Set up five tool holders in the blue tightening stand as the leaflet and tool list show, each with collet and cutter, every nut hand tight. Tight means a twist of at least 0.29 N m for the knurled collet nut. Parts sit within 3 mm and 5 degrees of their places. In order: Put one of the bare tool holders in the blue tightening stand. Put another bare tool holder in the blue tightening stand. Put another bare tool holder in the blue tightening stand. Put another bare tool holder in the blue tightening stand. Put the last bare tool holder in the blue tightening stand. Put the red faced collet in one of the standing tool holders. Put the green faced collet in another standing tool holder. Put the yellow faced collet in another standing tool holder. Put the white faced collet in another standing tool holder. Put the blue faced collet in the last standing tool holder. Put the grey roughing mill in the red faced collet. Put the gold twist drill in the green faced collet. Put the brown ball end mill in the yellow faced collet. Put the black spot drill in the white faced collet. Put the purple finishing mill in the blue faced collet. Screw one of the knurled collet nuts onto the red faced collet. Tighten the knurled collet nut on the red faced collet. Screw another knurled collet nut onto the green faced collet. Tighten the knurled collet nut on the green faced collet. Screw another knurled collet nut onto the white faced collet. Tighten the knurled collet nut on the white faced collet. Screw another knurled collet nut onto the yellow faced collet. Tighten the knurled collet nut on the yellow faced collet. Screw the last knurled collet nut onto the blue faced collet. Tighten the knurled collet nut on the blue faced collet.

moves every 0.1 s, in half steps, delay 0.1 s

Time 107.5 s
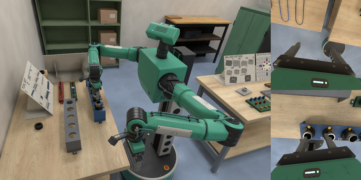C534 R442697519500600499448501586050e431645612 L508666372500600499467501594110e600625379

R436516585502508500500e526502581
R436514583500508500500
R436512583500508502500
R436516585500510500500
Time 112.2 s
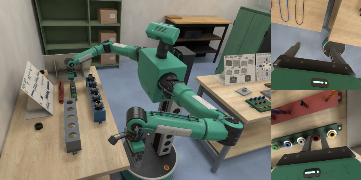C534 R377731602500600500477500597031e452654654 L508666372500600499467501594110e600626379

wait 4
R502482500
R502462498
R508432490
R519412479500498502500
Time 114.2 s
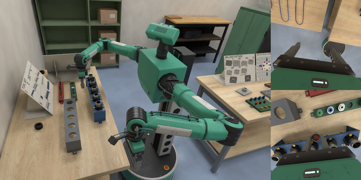C534 R413700557499600501473499596031e444646644 L508666372500600499467501594110e599626379

R568472417
R568472419500498500500e466486426
R568472417500498500500e464484422
R566474417e470482420
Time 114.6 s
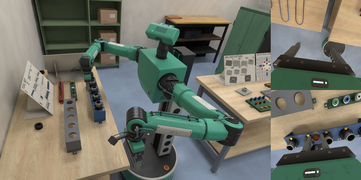C534 R427695538500600501471499596031e436644631 L508666372500600499467501594110e599626379

R566474419498498500500e472490411
R566474421500496500500e476490411
R564482423e480490411
R560494431e486496417
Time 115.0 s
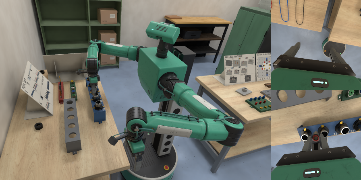C534 R441689520499600501469499595031e431640612 L508666372500600499467501594110e600625379

R538510456498498500500e493508448
R517526483e497518480
R504526498e498516494
R502516502e500506498
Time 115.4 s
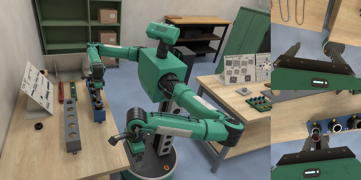C534 R450691509499600500468499595031e429641600 L508666372500600499467501594110e599625379

R502506502e498506498
R502502502e500504498
hold
hold
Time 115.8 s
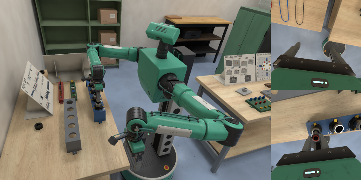C534 R450694509500600500468500595031e429643600 L508666372500600499467501594110e600625379

hold
hold
R502498502
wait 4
R502498504
hold
hold
hold
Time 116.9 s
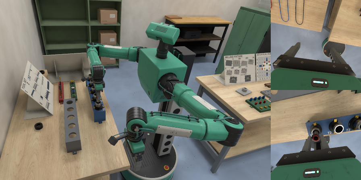C534 R450694509499600500468500595031e429642600 L508666372500600499467501594110e600625379

R500508504
R500518504500500498500
R500530504
R502538504
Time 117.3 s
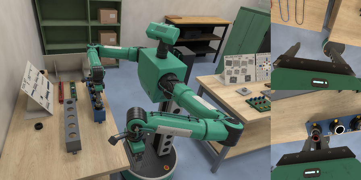C534 R449697510500600500468500595031e429644600 L508666372500600499467501594110e600625379

R502534504
R502520502
R500508502
hold
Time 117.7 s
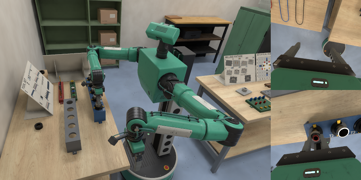C534 R450704510501600500468500595031e429648600 L508666372500600499467501594110e600625379

hold
R502500504500500500513
hold
hold
hold
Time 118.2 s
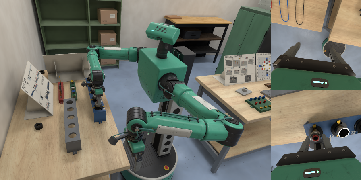C534 R450704510501600500468500595044e429648600 L508666372500600499467501594110e599625379

R502496502
R500482502
R498468504
R481458519
R460456540
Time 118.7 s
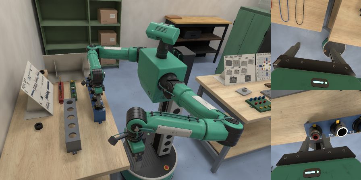C534 R449701510501600500468500595044e429646601 L508666372500600499467501594110e599625379

R439480557
R429510566
R424524570
R424524570
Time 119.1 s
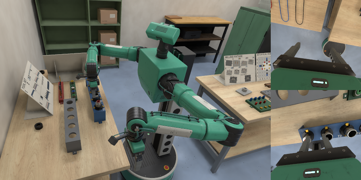C534 R437697520501600500468500595044e431645613 L508666372500600499467501594110e599625379

R424524570500500502500e521506565
R424524570e521506559
R424524570e520508549
R424526570e518510541
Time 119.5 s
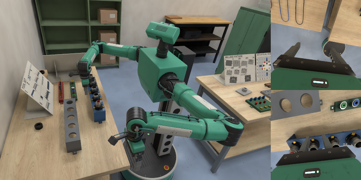C534 R421702535500600500468500595044e435646627 L508666372500600499467501594110e600625379

R422524570e518508539
R422524570e516508533
R424526570e513506525
R429532566
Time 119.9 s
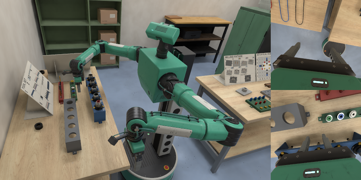C534 R404708550501600500468500595044e439648636 L508666372500600499467501594110e600626379

R443550553
R462564536
R481556519
R494540508
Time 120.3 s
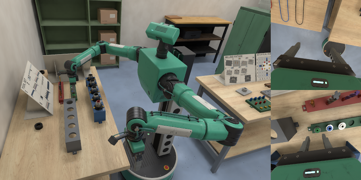C534 R391718561501600500468500595044e441652639 L508666372500600499467501594110e600626379

R500524502
R502514502
R502506502
hold
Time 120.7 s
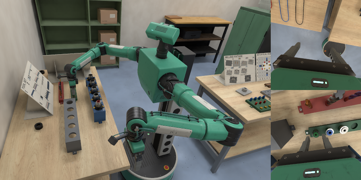C534 R390725562500600500468500595044e441654639 L508666372500600499467501594110e600626379

R502500500
hold
hold
hold
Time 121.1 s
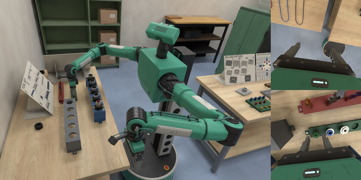C534 R390725562500600500468500595044e441655639 L508666372500600499467501594110e600626379

hold
R502506502
R502514502
R502520502
R500522502
R500520500
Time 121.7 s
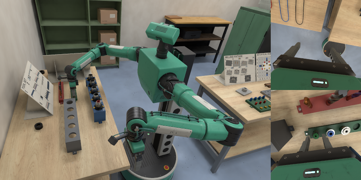C534 R390728562500600500468500595044e441656639 L508666372500600499467501594110e600626379

R502512500
R502504502
hold
R502498502498502500460
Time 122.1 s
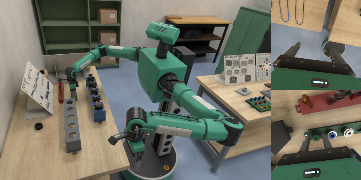C534 R390731562500600500468500595044e441657638 L508666372500600499467501594110e600626379

R502498502498500500460
R502500502500500500468
hold
hold
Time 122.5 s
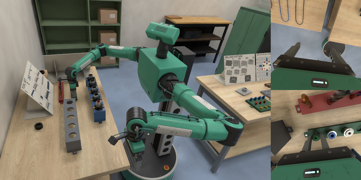C534 R390731562500600500468500595032e441657638 L508666372500600499467501594110e600626379

hold
R502484502
R502466502
R506436498
R516414491
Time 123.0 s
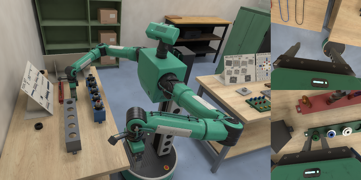C534 R390728562500600500468500595032e441656639 L507666372500600499467501594110e600626379

R537410482
R555420473e498466502
R570434463
R578446458
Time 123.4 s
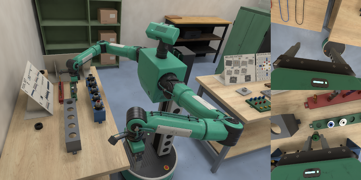C534 R397711558500600500468500595032e442649640 L508666372500600499467501594110e600626379

R584452456
R584452456
R584454456
R584454456
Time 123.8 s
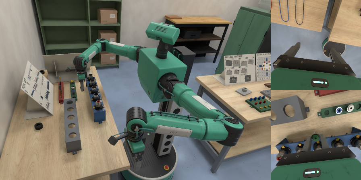C534 R415700549500600500468500595032e440645638 L508666372500600499467501594110e600626379

R582452454
R582454456e482476461
R576468460
R566486465
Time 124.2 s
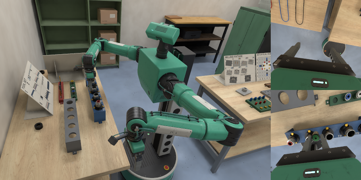C534 R432691539500600500469500595032e437641632 L508666372500600499467501594110e599626379

R543506480
R518520493
R504520500
R500512502
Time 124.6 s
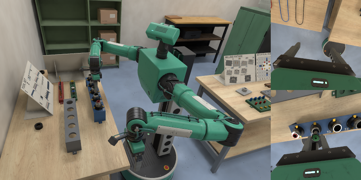C534 R442691533500600500468500595032e435641626 L508666372500600499467501594110e599626379

R502506502
R502502502
R502500502
hold
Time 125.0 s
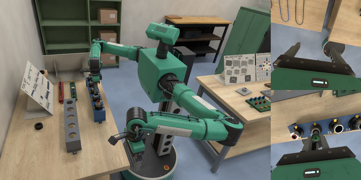C534 R442693533500600500468500595032e435643626 L508666372500600499467501594110e600626379

hold
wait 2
R502508504
R502522504
R502534502
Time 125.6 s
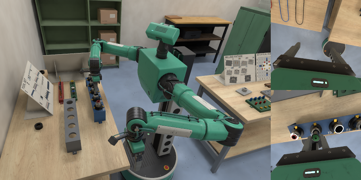C534 R442694533500600500468500595032e435643626 L508666372500600499467501594110e600626379

R502538502500500502500
R502532502
R502522502
hold
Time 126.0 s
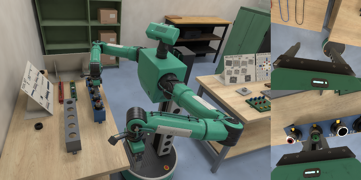C534 R442702533500600500468500595032e435647626 L508666372500600499467501594110e600626379

hold
hold
R500500504500500500512
hold
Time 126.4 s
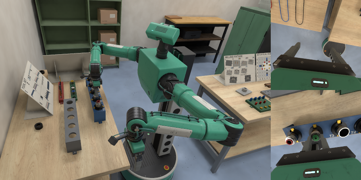C534 R442704533500600500468500595032e435648626 L508666372500600499467501594110e599626379

R502500502
hold
R502490502
R502474502
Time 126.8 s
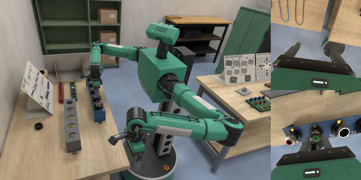C534 R442704533500600500468500595044e435648626 L508666372500600499467501594110e599626379

R491460516500502500500
R472454537500504500500e512470533
R453466560500506500500
R440492575500506500500
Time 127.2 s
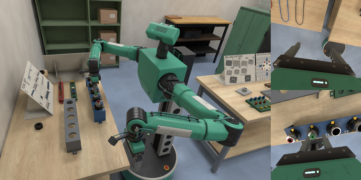C534 R438695538500600500470500595044e436644630 L508666372500600499467501594110e599626379

R434514583500506500500
R432520585500506500500
R432520585500506500500
R432520585500506500500
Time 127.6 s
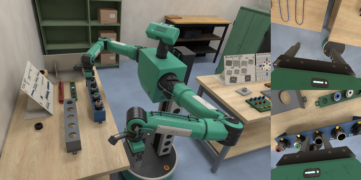C534 R423698555500600500475500597044e444644644 L508666372500600499467501594110e600626379

R432518583500506502500e534500546
R432518583500506502500
R432520585502506500500
R432520585502506500500
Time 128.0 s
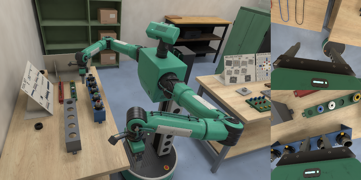C534 R408703573500600500479500598044e451645655 L508666372500600499467501594110e600625379

R432518583500506502500
R434518583500506502500
R434518583500506502500
R432518583500506502500
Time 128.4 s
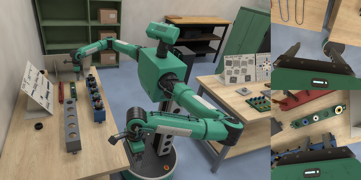C534 R393707591500600500483500599044e456647660 L508666372500600499467501594110e600625379

R430520583500506500500
R432522583502506500500e494500494
R440534573502506502500
R453552558500506502500
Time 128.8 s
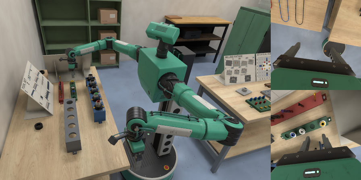C534 R379712609500600500488500599044e456648660 L507666372500600499467501594110e599626379

R470562539
R485554517
R496536504500502502500
R502520500
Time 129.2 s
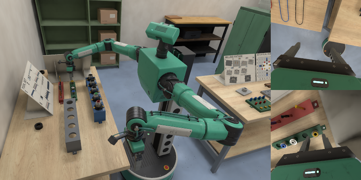C534 R373724616500600500490500599044e455651658 L507666372500600499467501594110e600626379

R504510500
R502504498
hold
R502500500
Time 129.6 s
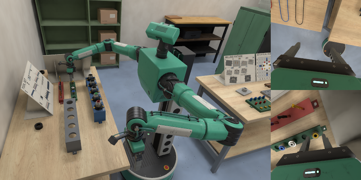C534 R373726616500600500490500600044e454652658 L508666372500600499467501594110e600626379

hold
hold
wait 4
R500498498
hold
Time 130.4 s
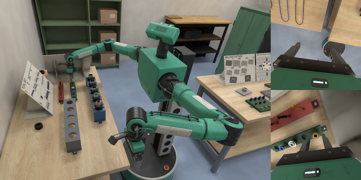C534 R373726616500600500491500600044e454652658 L508666372500600499467501594110e600626379

hold
hold
R502508500
R504518500502500500500
R502522500
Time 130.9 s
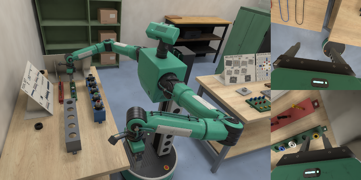C534 R373728616500600500491500600044e454653657 L508666372500600499467501594110e600626379

R502518498
R502510500
hold
hold
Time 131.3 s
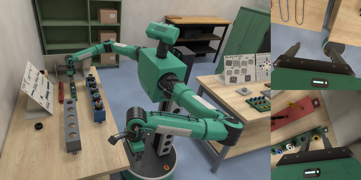C534 R373731616500600501491499600044e454654657 L507666372500600499467501594110e600626379

R502498500500500500460
R502498500500500500460
R502498500500500500460
R502498500500500500490
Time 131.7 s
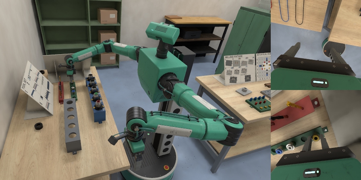C534 R373731616500600501491499600031e454654656 L508666372500600499467501594110e600626379

R502498500500500500490
R502498500500500500490
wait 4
R502484500
R502464500
R508436494500498500500
R517416487500496500500
